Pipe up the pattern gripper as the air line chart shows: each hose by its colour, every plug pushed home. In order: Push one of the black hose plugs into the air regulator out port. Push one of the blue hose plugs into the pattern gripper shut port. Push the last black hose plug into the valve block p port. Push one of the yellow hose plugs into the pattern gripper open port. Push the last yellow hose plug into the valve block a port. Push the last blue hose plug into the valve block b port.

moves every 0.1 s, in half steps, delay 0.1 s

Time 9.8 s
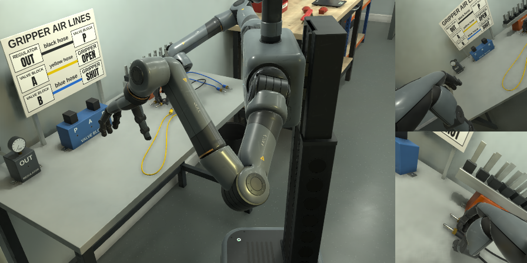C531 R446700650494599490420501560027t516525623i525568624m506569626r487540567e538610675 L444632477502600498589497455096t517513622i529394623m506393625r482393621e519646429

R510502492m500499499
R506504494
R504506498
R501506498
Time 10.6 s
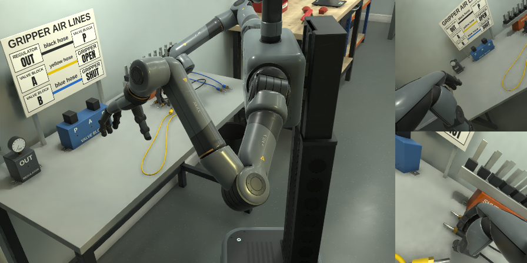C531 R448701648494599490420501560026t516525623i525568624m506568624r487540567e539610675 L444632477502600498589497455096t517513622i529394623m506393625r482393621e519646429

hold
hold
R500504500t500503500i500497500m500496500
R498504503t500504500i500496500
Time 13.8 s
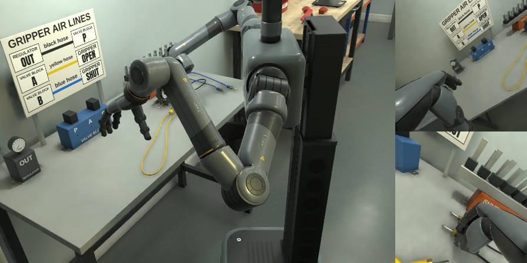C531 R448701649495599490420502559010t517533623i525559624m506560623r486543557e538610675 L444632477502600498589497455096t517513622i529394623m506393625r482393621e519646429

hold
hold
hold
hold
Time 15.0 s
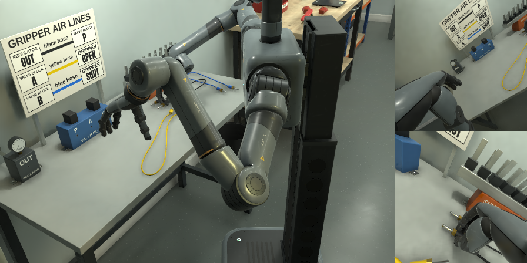C531 R448701649495599490420502559010t517533623i525559624m506560623r486543557e538610675 L444632477502600498589497455096t517513622i529394623m506393625r482393621e519646429

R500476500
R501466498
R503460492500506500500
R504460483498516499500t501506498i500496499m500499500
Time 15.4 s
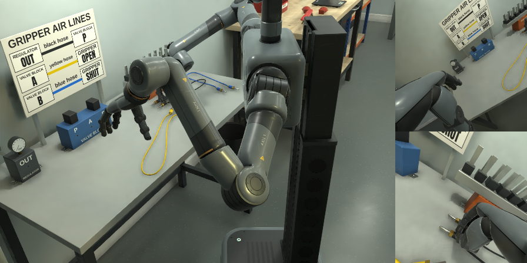C531 R448697649495599490420502560000t518543620i524554623m506554621r486543557e539606675 L444632477502600498589497455096t517513622i529394623m506393625r482393621e519646429

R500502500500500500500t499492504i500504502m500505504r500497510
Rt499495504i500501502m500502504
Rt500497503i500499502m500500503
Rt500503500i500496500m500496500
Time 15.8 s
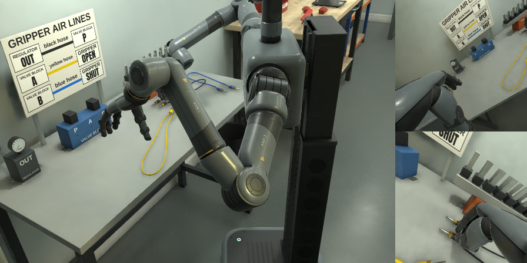C531 R448695648494599490421502561002t517538623i524556624m506557624r487540564e539605675 L444632477502600498589497455096t517513622i529394623m506393625r482393621e519646429

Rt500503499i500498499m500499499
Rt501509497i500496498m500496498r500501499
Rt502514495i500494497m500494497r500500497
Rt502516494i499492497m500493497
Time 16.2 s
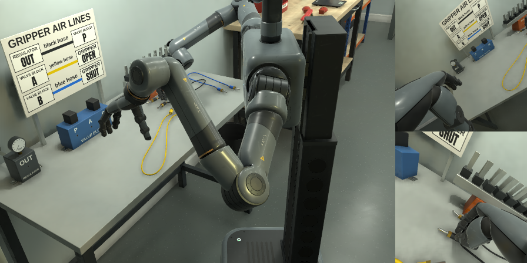C531 R448694648494599490421501561000t517541623i524554624m506554624r487540566e539605675 L444632477502600498589497455096t517513622i529394623m506393625r482393621e519646429

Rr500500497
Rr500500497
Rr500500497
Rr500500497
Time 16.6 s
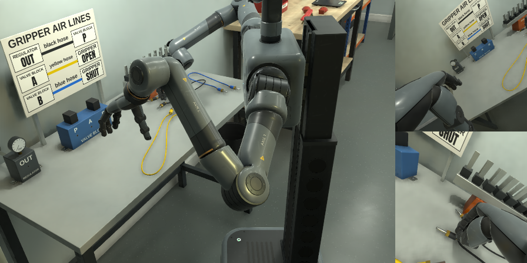C531 R448695648494599490421502561000t517544622i524553624m506551623r487540562e539605675 L444632477502600498589497455096t517513622i529394623m506393625r482393621e519646429

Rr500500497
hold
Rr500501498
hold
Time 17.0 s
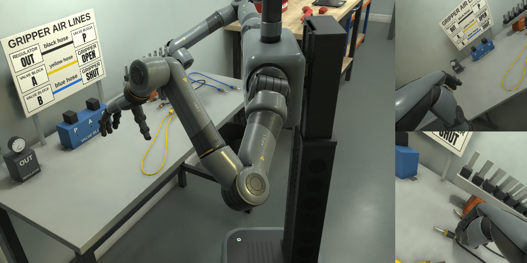C531 R448695648494599490421502561000t517544622i524553624m506551623r487540559e539605675 L444632477502600498589497455096t517513622i529394623m506393625r482393621e519646429

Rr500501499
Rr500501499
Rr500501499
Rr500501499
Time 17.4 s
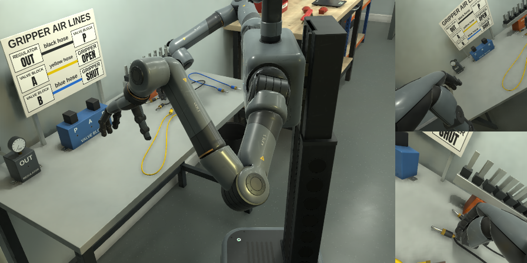C531 R448695648494599490421502561000t517544622i524553624m506551623r487541557e539605675 L444632477502600498589497455096t517513622i529394623m506393625r482393621e519646429

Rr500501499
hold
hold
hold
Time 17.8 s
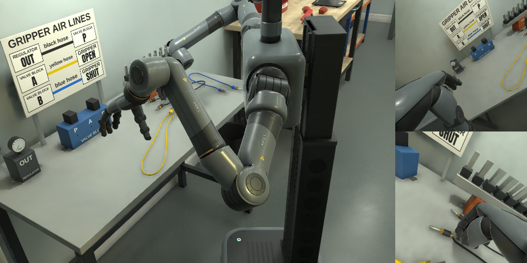C531 R448695648494599490421502561000t517544622i524553624m506551623r486543556e539605675 L444632477502600498589497455096t517513622i529394623m506393625r482393621e519646429

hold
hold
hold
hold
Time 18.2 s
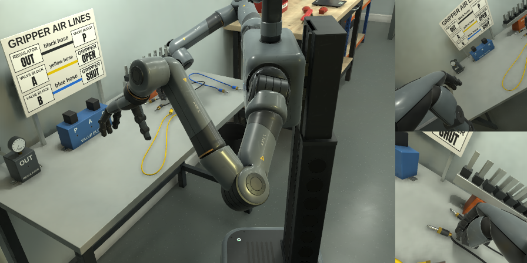C531 R448695648494599490421502561000t517544622i524553624m506551623r486543556e539605675 L444632477502600498589497455096t517513622i529394623m506393625r482393621e519646429

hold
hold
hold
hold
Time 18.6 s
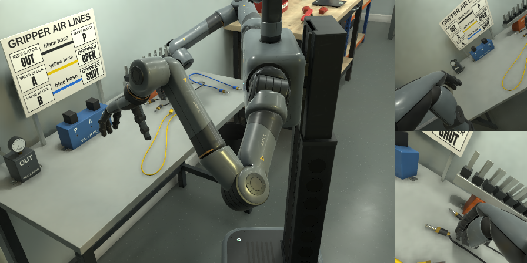C531 R448695648494599490421502561000t517544622i524553624m506551623r486543556e539605675 L444632477502600498589497455096t517513622i529394623m506393625r482393621e519646429

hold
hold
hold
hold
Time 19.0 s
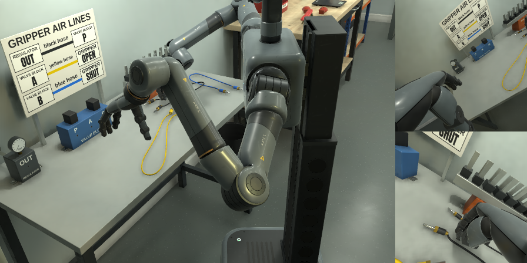C531 R448695648494599490421502561000t517544622i524553624m506551623r486543556e539605675 L444632477502600498589497455096t517513622i529394623m506393625r482393621e519646429

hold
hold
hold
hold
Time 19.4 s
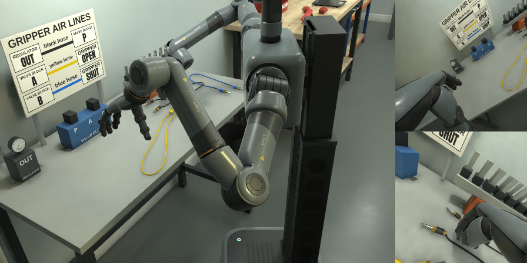C531 R448695648494599490421502561000t517544622i524553624m506551623r486543556e539605675 L444632477502600498589497455096t517513622i529394623m506393625r482393621e519646429

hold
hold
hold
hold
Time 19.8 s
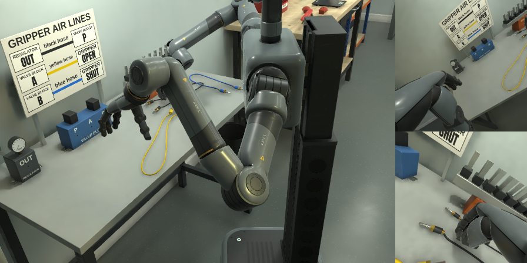C531 R448695648494599490421502561000t517544622i524553624m506551623r486543556e539605675 L444632477502600498589497455096t517513622i529394623m506393625r482393621e519646429

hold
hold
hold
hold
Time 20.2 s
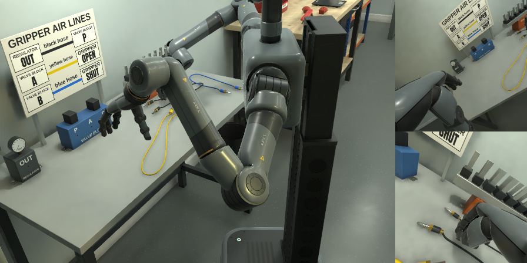C531 R448695648494599490421502561000t517544622i524553624m506551623r486543556e539605675 L444632477502600498589497455096t517513622i529394623m506393625r482393621e519646429

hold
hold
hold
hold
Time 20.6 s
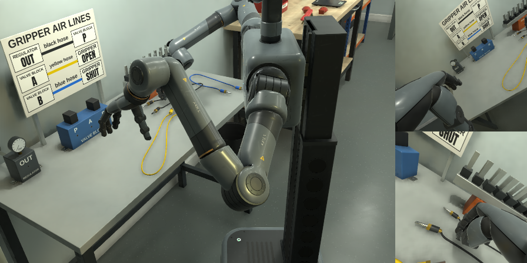C531 R448695648494599490421502561000t517544622i524553624m506551623r486543556e539605675 L444632477502600498589497455096t517513622i529394623m506393625r482393621e519646429

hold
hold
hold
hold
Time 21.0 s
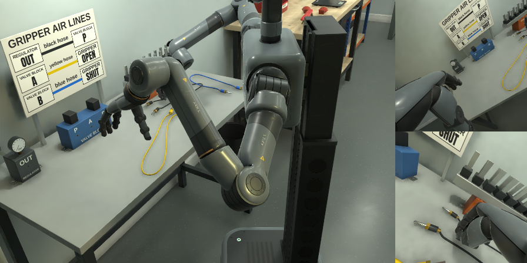C531 R448695648494599490421502561000t517544622i524553624m506551623r486543556e539605675 L444632477502600498589497455096t517513622i529394623m506393625r482393621e519646429

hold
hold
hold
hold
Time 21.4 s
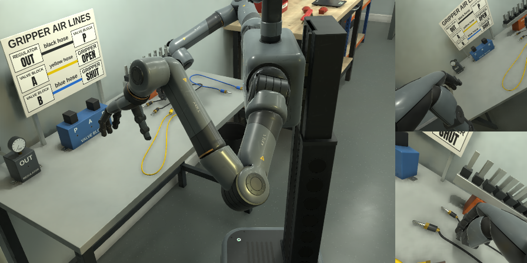C531 R448695648494599490421502561000t517544622i524553624m506551623r486543556e539605675 L444632477502600498589497455096t517513622i529394623m506393625r482393621e519646429

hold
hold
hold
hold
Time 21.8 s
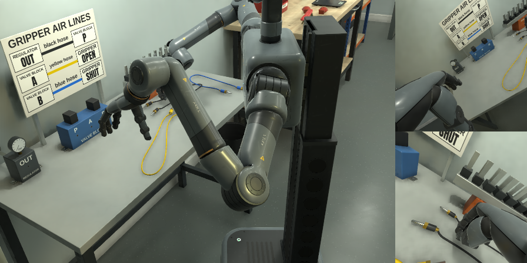C531 R448695648494599490421502561000t517544622i524553624m506551623r486543556e539605675 L444632477502600498589497455096t517513622i529394623m506393625r482393621e519646429

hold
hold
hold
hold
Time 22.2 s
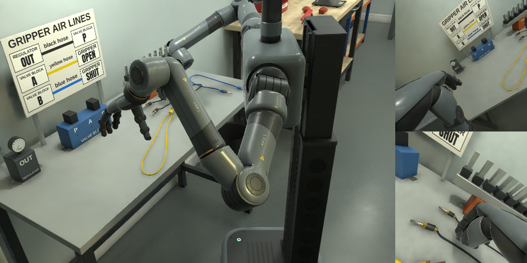C531 R448695648494599490421502561000t517544622i524553624m506551623r486543556e539605675 L444632477502600498589497455096t517513622i529394623m506393625r482393621e519646429

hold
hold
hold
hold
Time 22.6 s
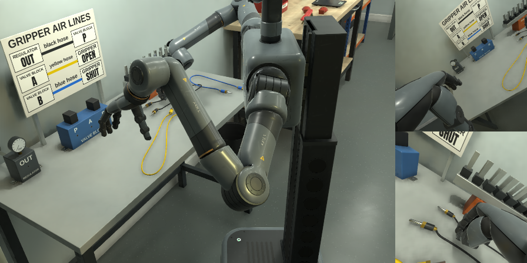C531 R448695648494599490421502561000t517544622i524553624m506551623r486543556e539605675 L444632477502600498589497455096t517513622i529394623m506393625r482393621e519646429

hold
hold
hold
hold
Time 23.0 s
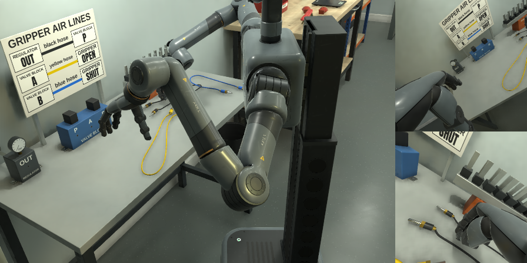C531 R448695648494599490421502561000t517544622i524553624m506551623r486543556e539605675 L444632477502600498589497455096t517513622i529394623m506393625r482393621e519646429

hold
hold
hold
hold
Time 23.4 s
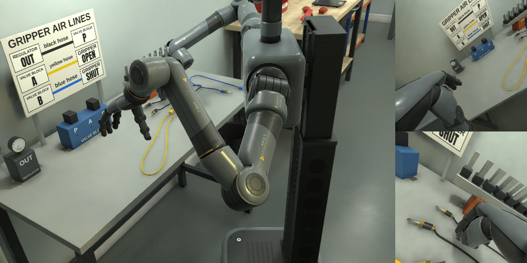C531 R448695648494599490421502561000t517544622i524553624m506551623r486543556e539605675 L444632477502600498589497455096t517513622i529394623m506393625r482393621e519646429

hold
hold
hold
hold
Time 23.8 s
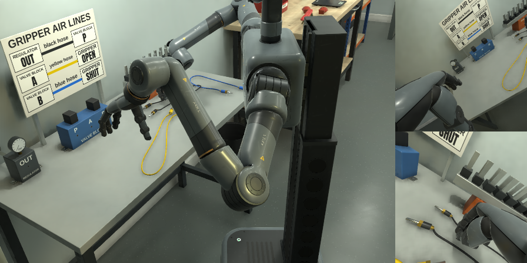C531 R448695648494599490421502561000t517544622i524553624m506551623r486543556e539605675 L444632477502600498589497455096t517513622i529394623m506393625r482393621e519646429

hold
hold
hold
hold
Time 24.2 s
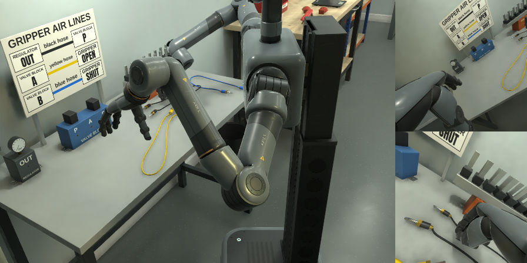C531 R448695648494599490421502561000t517544622i524553624m506551623r486543556e539605675 L444632477502600498589497455096t517513622i529394623m506393625r482393621e519646429

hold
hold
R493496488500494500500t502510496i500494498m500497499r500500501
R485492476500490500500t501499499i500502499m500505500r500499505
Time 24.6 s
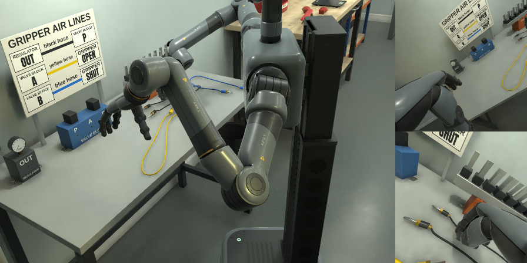C531 R448695648494599490421502561000t517544622i524553624m506551623r486543556e539605675 L444632477502600498589497455096t517513622i529394623m506393625r482393621e519646429

R480492469500488500500t500486501i501511500m500513501
R481492468500486500500t500482501i501513500m500516501r500497507
R481490468500486500500i501511501r500498507
R481490468500486500500r500499505
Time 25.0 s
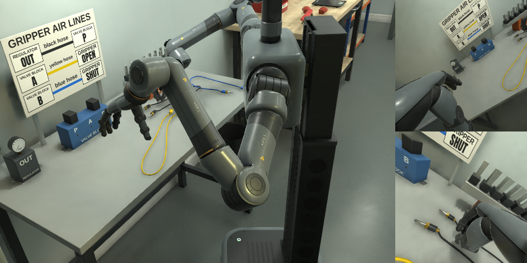C531 R444693642495599490416502554012t517534623i525562624m506562624r487541561e537609675 L444632477502600498589497455096t517513622i529394623m506393625r482393621e519646429

R480490465500486500500
R481492468502488501500i500501500
R481492471502488501500
R485494473500490500500
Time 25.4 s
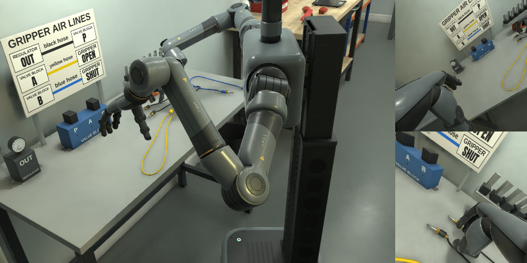C531 R440691635496599490411501545025t517526623i525567625m506568624r487540566e534614675 L444632477502600498589497455096t517513622i529394623m506393625r482393621e519646429

R491496484500494500500
R496498495
R500498500
hold
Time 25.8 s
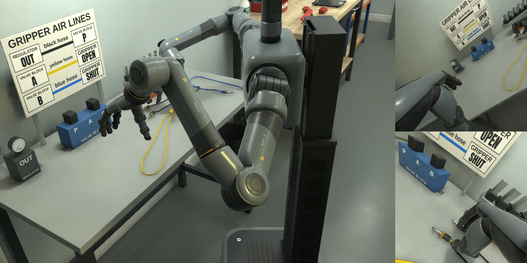C531 R438690632497599490409501540026t517526623i525568625m506568624r487540566e532617675 L444632477502600498589497455096t517513622i529394623m506393625r482393621e519646429

hold
hold
hold
R502500501
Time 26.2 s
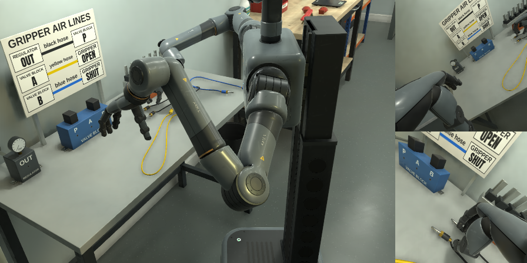C531 R438690632497599490409501540026t517526623i525568625m506568624r487540566e532617675 L444632477502600498589497455096t517513622i529394623m506393625r482393621e519646429

hold
R500500500
hold
hold
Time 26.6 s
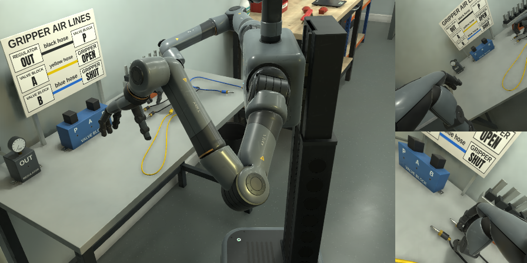C531 R438690632497599490409501540026t517526623i525568625m506568624r487540566e532616675 L444632477502600498589497455096t517513622i529394623m506393625r482393621e519646429

hold
hold
hold
hold
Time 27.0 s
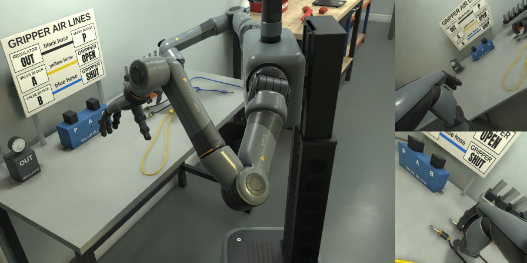C531 R438690632497599490409501540026t517526623i525568625m506568624r487540566e532617675 L444632477502600498589497455096t517513622i529394623m506393625r482393621e519646429

hold
hold
hold
hold
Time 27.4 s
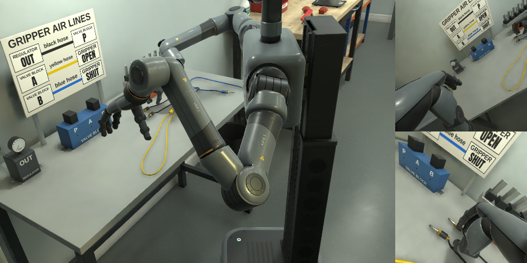C531 R438690632497599490409501540026t517526623i525568625m506568624r487540566e532617675 L444632477502600498589497455096t517513622i529394623m506393625r482393621e519646429

hold
hold
hold
hold
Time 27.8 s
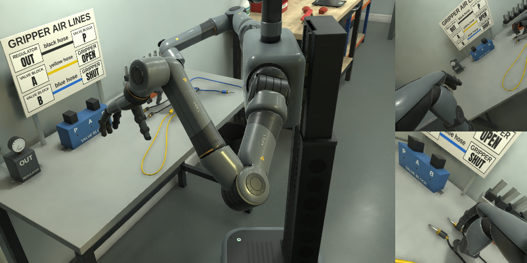C531 R438690632497599490409501540026t517526623i525568625m506568624r487540566e532617675 L444632477502600498589497455096t517513622i529394623m506393625r482393621e519646429

hold
hold
hold
hold
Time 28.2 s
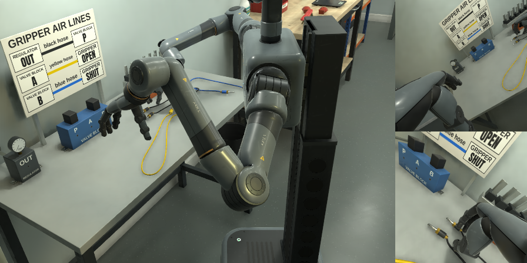C531 R438690632497599490409501540026t517526623i525568625m506568624r487540566e532617675 L444632477502600498589497455096t517513622i529394623m506393625r482393621e519646429

hold
hold
hold
hold
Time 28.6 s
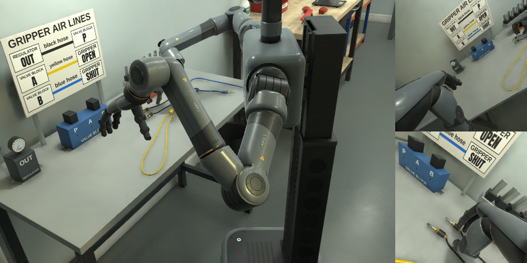C531 R438690632497599490409501540026t517526623i525568625m506568624r487540566e532617675 L444632477502600498589497455096t517513622i529394623m506393625r482393621e519646429

hold
hold
hold
hold
